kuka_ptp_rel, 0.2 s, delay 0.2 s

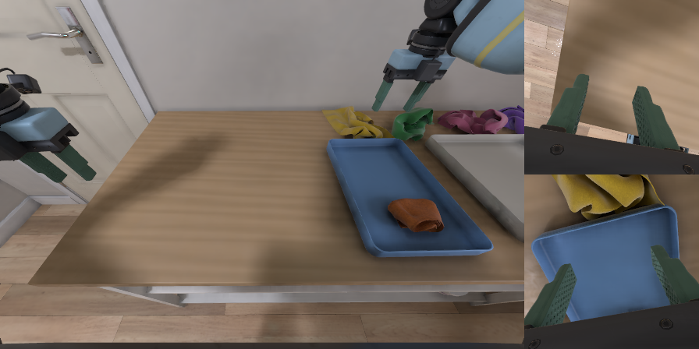R joints 141 30 -91 43 95 -103 14, 684 -347 912, -1 1 -100, 0 -100 -1, 75. L joints 152 69 -99 113 104 -100 50, 461 361 891, 0 0 -100, 8 -100 0, 45. Torso joints 243. Base. Head 0 49. Camera 241 0 1140, 66 0 -75, 0 -100 0

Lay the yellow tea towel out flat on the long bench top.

R: PTP_REL {A1 0.00, A2 -0.06, A3 -0.01, A4 -0.09, A5 -0.01, A6 0.00, A7 -0.03}
